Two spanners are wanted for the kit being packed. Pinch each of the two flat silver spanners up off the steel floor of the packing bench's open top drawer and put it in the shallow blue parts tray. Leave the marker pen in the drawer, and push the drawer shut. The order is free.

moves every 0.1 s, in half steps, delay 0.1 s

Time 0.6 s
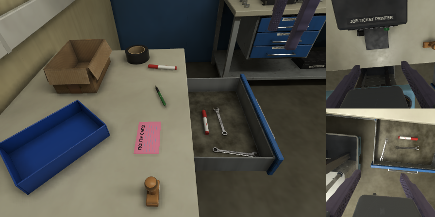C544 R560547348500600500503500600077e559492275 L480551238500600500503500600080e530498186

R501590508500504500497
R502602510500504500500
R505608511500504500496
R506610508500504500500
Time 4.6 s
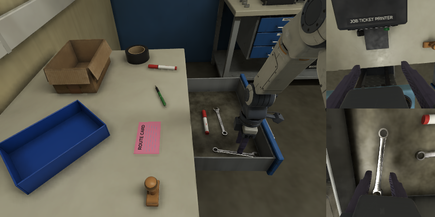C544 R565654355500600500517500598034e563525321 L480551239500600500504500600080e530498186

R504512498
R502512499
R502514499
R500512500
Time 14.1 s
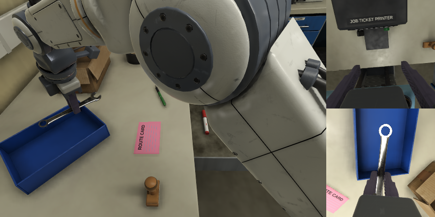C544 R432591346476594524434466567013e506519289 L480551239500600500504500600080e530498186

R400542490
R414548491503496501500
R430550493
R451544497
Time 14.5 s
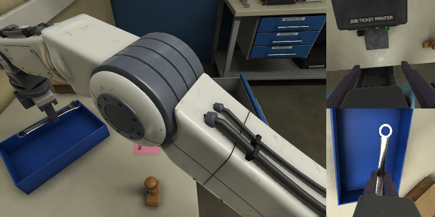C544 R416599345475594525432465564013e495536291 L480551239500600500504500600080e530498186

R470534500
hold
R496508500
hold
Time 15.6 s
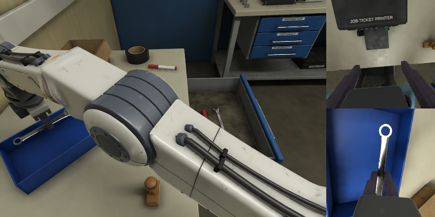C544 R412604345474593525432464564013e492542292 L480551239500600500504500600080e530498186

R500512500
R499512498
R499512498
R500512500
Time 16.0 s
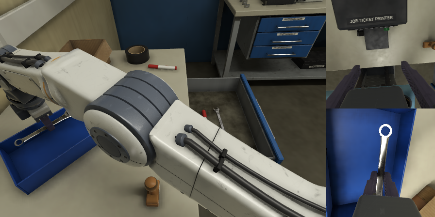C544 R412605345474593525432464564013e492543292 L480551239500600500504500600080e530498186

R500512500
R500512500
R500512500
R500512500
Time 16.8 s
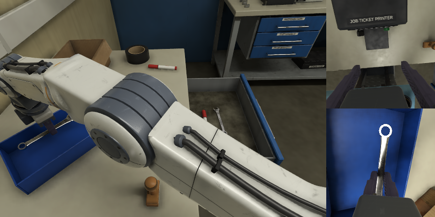C544 R412610345474593525432464564013e491544292 L480551239500600500504500600080e530498186

R499512498
R500512500
R500512500
R502512499
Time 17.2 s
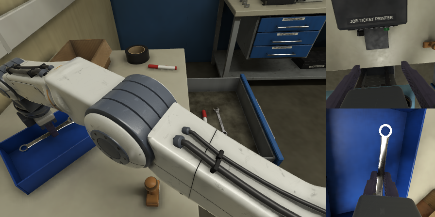C544 R412612345474593524432464565013e491544292 L480551239500600500504500600080e530498186

R502510499
R502510499
R500510500
R500512500
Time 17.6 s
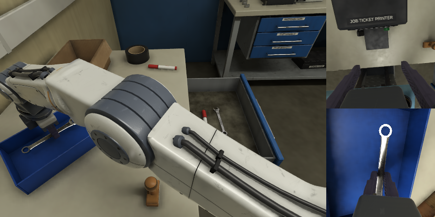C544 R412614345474593524432464564013e491544292 L480551239500600500504500600080e530498186

R500512500
R500512500
R500512500
R500512500
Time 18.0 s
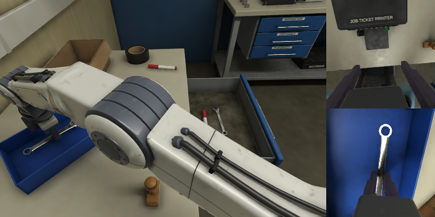C544 R412616345474593524432464564013e491545292 L480551239500600500504500600080e530498186

R500510500
hold
R500504500
R500504500
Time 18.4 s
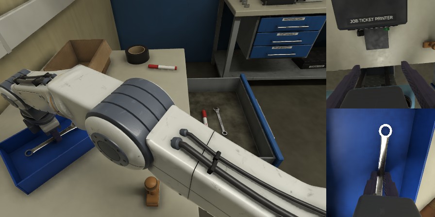C544 R412618345474593524432464565013e491546292 L480551239500600500504500600080e530498186

hold
R502504499
hold
R500502500
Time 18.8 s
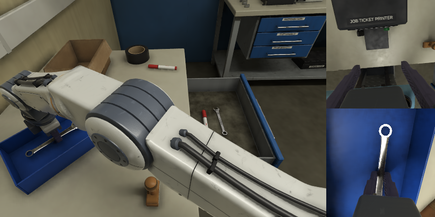C544 R412619345474593524432464565013e491546292 L480551239500600500504500600080e530498186

R498502501
R498504501
R500504500
R500504500
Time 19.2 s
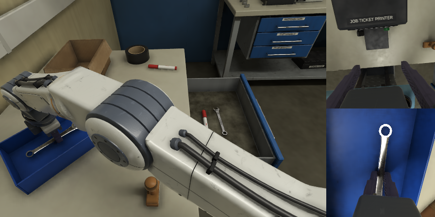C544 R412620345474593524432464565013e491547293 L480551239500600500504500600080e530498186

R500504500
R500504500
R502504499
R502504499
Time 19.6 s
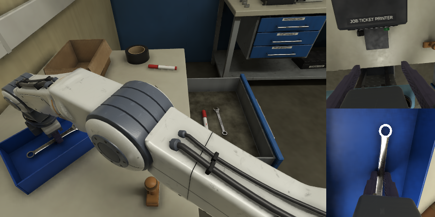C544 R412620345474593524432464565013e491547293 L480551239500600500504500600080e530498186

hold
R500502500
R500504500
R498506501
R500500500
hold
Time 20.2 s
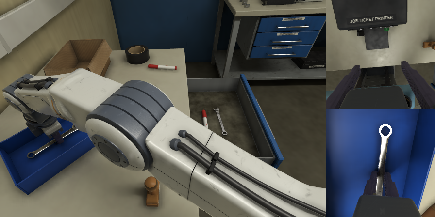C544 R412621345474593524432464565013e491547293 L480551238500600500504500600080e530498186

hold
hold
hold
hold
R500498500500500500515
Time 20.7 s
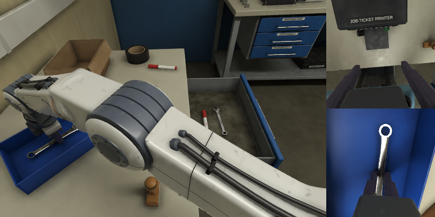C544 R412621345474593524432464565013e491547293 L480551239500600500504500600080e530498186

R499496498500500500514
hold
R500500500
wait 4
R500488500
R504474498
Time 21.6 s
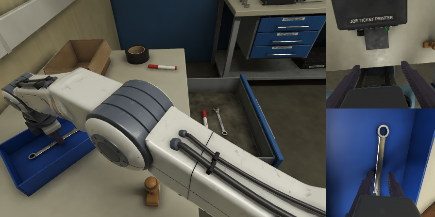C544 R412620345474593524432464564027e491546293 L480551239500600500504500600080e530498186

R509450496
R519430494
R534412498500502500500
R552406504498506501500
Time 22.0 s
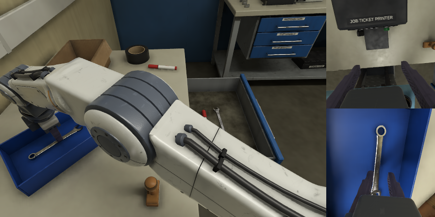C544 R414613344474593524432464564027e492541292 L480551239500600500504500600080e530498186

R572410511496518502500
R585418516494530502500
R591434520493540503500
R589450521492542501500
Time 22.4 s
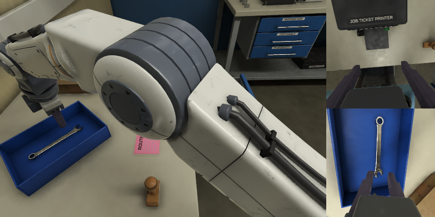C544 R426596346476594526441465573027e503522289 L480551239500600500504500600080e530498186

R589462525490544502500
R587468526492544501500
R591472529492546501500
R595476529492544501506
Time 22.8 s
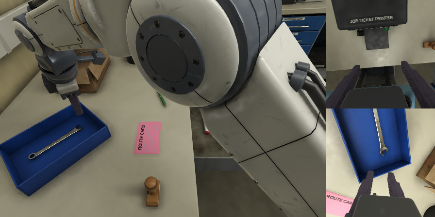C544 R442590350481594527463468587027e512514289 L480551239500600500504500600080e530498186

R598482530490544502500
R601484533491544504507
R604490534490546502500
R607492537492546501500
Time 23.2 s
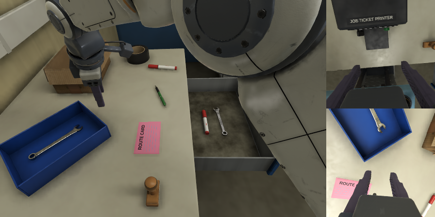C544 R459586355486595526488472595036e521508289 L480551239500600500504500600080e530498186

R612492537492546501500
R612494537492544501500
R612496537493544503500
R610502538491544504500
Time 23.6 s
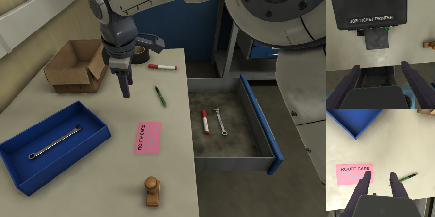C544 R478585361491597524514477596036e529505291 L480551239500600500504500600080e530498186

R610504540491544504500
R611506542490544502500
R608510545492544501500
R607514546492546501500
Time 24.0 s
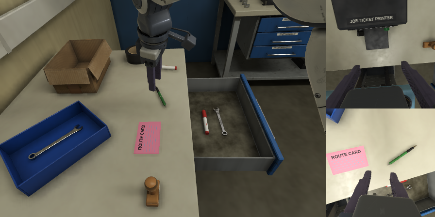C544 R497586368495598521540483590036e536504294 L480551239500600500504500600080e530498186

R602520546492546501500
R601524544492544501500
R599528545492544501500
R597530544493544503500
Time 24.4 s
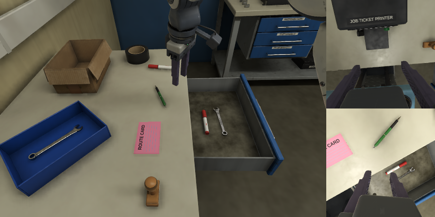C544 R515589376498599517563488577036e541507300 L480551239500600500504500600080e530498186

R592532543493544503500
R586536539493544503500
R579542538492544501500
R574546536492546501500
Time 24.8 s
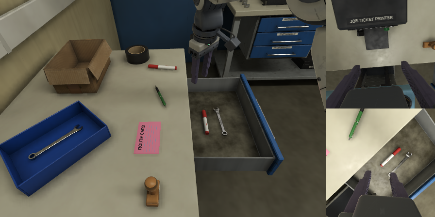C544 R529594382500599513579492561036e545510306 L480551239500600500504500600080e530498186

R570550536493546503500
R567552535493546503500
R564562533491544504500
R561572535493544503500
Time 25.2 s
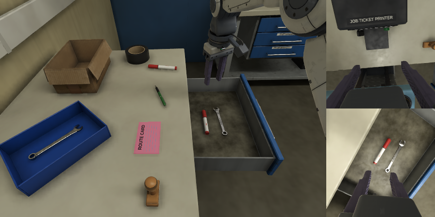C544 R541603388501600507593496537036e550517314 L480551239500600500504500600080e530498186

R557586532493542503500
R555598531493540503500
R547608528494532502500
R535616526496522502500
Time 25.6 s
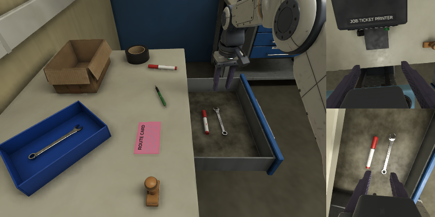C544 R552619394500600501599500510036e556533325 L480551239500600500504500600080e530498186

R522618521
R513618516500504500500
R507610512
R503596507
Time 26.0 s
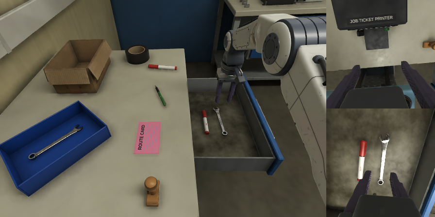C544 R556639398499600500600501503036e558547331 L480551239500600500504500600080e530498186

R502572504
R501548502
R501526502
hold
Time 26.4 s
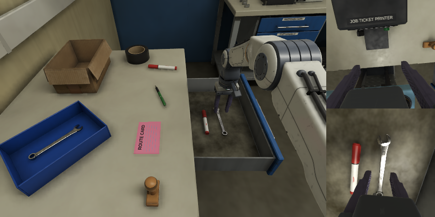C544 R557651399499600500600501503036e558554333 L480551239500600500504500600080e530498186

hold
hold
hold
R500502500
R501508497
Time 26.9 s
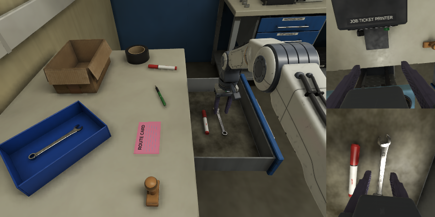C544 R557652399500600500600500503036e558555333 L480551239500600500504500600080e530498186

R501512497
R501514497
R502512499
R504512498
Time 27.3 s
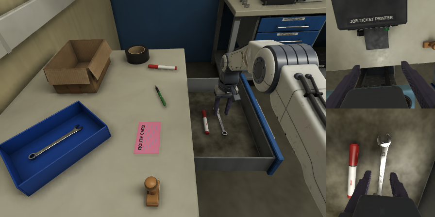C544 R557655398500600500600500503036e558556334 L480551239500600500504500600080e530498186

R504514498499502498500
R503514497
R503514497
R503512497
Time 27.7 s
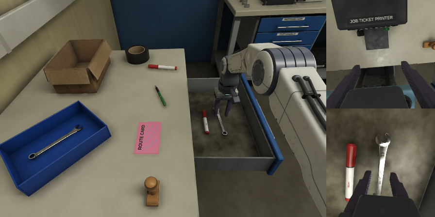C544 R557657398500600500600500502036e558557334 L480551239500600500504500600080e530498186

R504512498
R502512499
R502512499
R502514499
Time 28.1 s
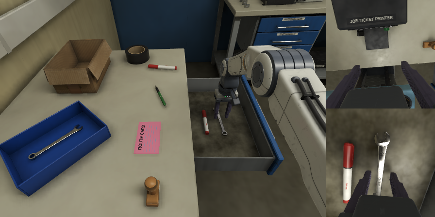C544 R558659398500600500600500502036e558559334 L480551239500600500504500600080e530498186

R500514500
R500514500
hold
R501506502
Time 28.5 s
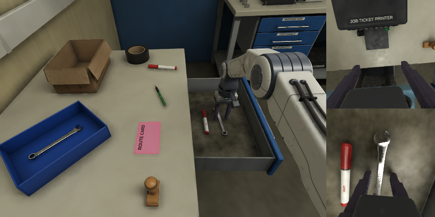C544 R558661397500600500600500502036e558560334 L480551239500600500504500600080e530498186

R501504502
R500504500
R500504500
R500504500
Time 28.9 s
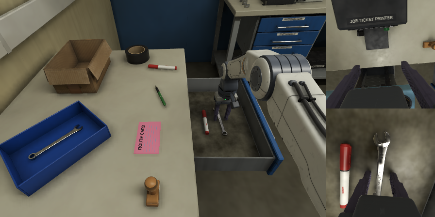C544 R558662398500600500600500502036e558561334 L480551239500600500504500600080e530498186

R500504500
R500504500
R500504500
R500504500
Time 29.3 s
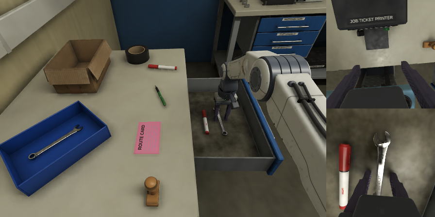C544 R558663398500600500600500502036e558562334 L480551239500600500504500600080e530498186

R499504498
R500504500
R500506500
hold
R500500500
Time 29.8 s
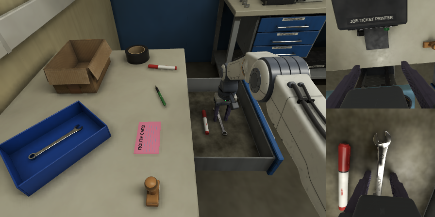C544 R558663398500600500600500502036e558562335 L480551239500600500504500600080e530498186

hold
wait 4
R500500500500500500492
hold
R500500500500500500492
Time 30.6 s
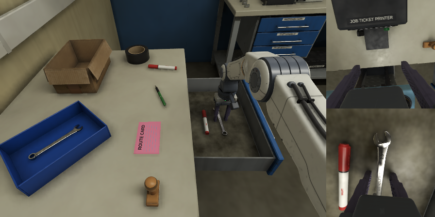C544 R558663398500600500600500502028e558562335 L480551239500600500504500600080e530498186

hold
R500500500500500500492
hold
R500500500500500500495
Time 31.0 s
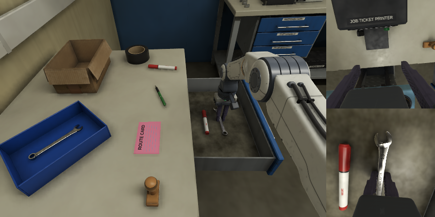C544 R558663398500600500600500502013e558562335 L480551239500600500504500600080e530498186

hold
R500500500500500500495
R500498500
R500490500
R499478498
R501458497
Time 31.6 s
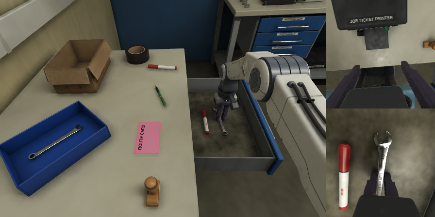C544 R558663398500600500600500502012e558561334 L480551239500600500504500600080e530498186

R503438497
R504416498
R503402497
R500394496
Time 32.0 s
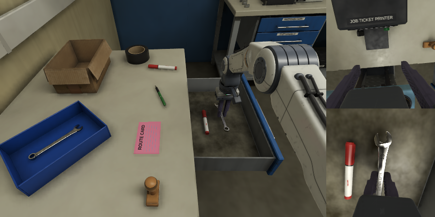C544 R558654397500600500600500502012e558554333 L480551239500600500504500600080e530498186

R499388494
R494388492
R488390488
R480392484
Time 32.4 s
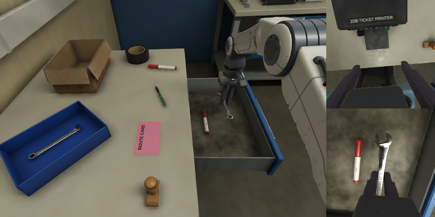C544 R558633396500600500600500502012e558539328 L480551239500600500504500600080e530498186

R474394481
R466398476500504500500
R458404472501508502500
R447412468499512503500
